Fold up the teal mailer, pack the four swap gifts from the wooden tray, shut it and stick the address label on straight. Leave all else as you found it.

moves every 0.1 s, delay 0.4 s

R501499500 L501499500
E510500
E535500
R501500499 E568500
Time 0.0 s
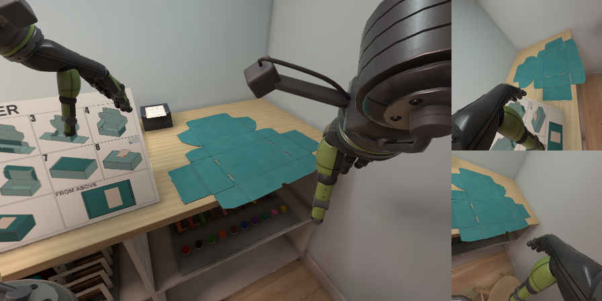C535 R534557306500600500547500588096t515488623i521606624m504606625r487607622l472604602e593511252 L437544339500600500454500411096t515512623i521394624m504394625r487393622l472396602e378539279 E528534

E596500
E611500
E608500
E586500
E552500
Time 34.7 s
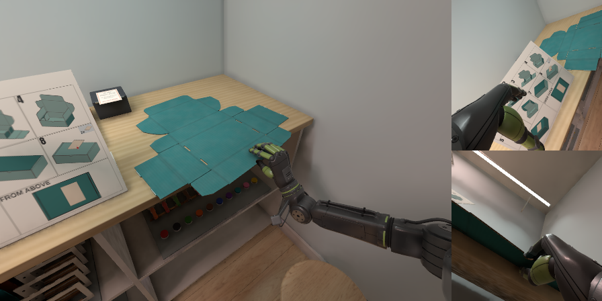C540 R520604369434501575499400501001t515536624i521552626m504552626r487553622l472553609e602596289 L386542289500600500510500400096t515512623i521394624m504394625r487393622l472396602e370537206 E494540

R500501500t504532485i498482492m501489495r501496498
Rt503532484m501490495l501498499
Rm500490495
Ri499481491l502498499
hold
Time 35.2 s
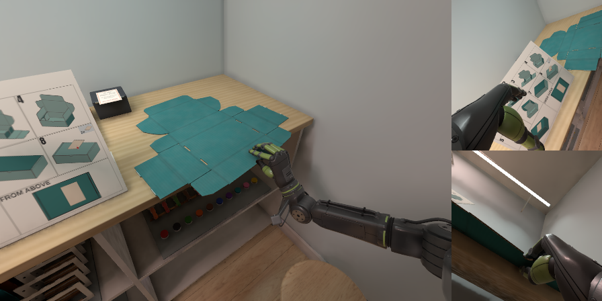C540 R520604369434501575499400501000t516538624i523549625m504550625r488551621l472550610e602596289 L386542289500600500510500400096t515512623i521394624m504394625r487393622l472396602e370537206 E494540

R500499500
R500496500500500501500
R501492500501500502500
R501489499502501502500
R501488499502501502500
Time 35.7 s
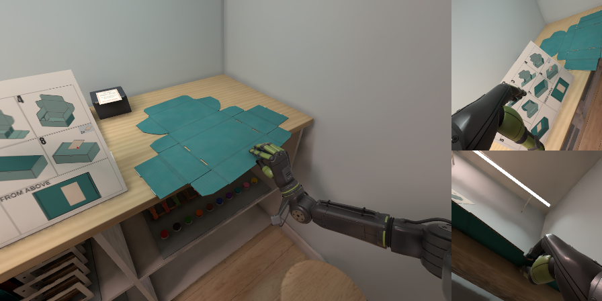C540 R519604369434501575499400500000t515538624i520550625m505550626r488551621l472550609e601596289 L386542289500600500510500400096t515512623i521394624m504394625r487393622l472396602e370537206 E494540

R501488499501501502500
R502487499501501502500
R502486499502500502500t504531485i499481491r500498499
R502486499502500502500
R502486498502501502500
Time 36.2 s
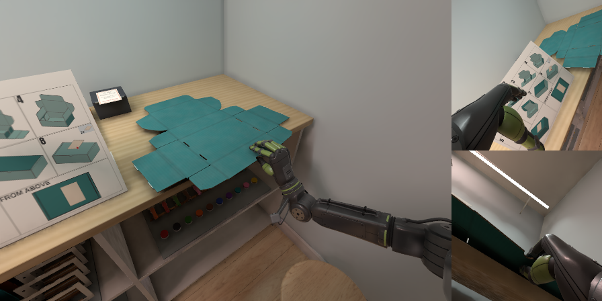C540 R519601369435499576500400498000t515538624i520550626m505550626r488550621l472549609e602596289 L386542289500600500510500400096t515512623i521394624m504394625r487393622l472396602e370537205 E494540

R501485498502501503500
R501484498502501503500e501495502
R501483498503501502500
R501482498503501502500
R502482498502501502500
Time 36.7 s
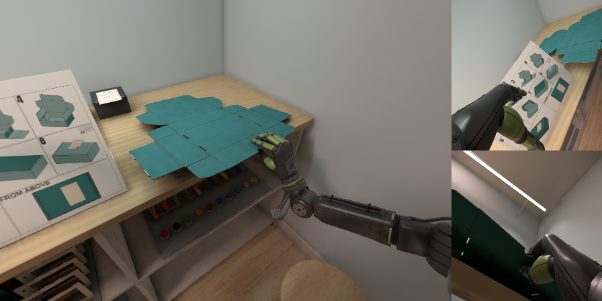C540 R520593368436494576504400495000t516539624i521551626m505550625r488550621l473549609e603594289 L386542289500600500510500400096t515512623i521394624m504394625r487393622l472396602e370537205 E494540

R502480497502500502500
R502480497503500502500
R502479497503501502500
R502478498502501502500
R502477498502501503500
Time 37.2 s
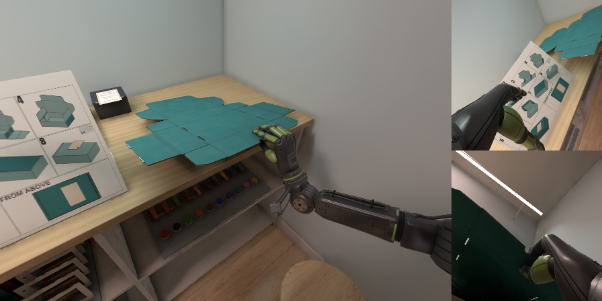C540 R520585367437489577507401491000t516539624i521551626m505550625r488550621l473549609e605592289 L386542289500600500510500400096t515512623i521394624m504394625r487393622l472396602e370537205 E494540

R502482497
R502492498502500501500
Rr500499500
hold
R500499500
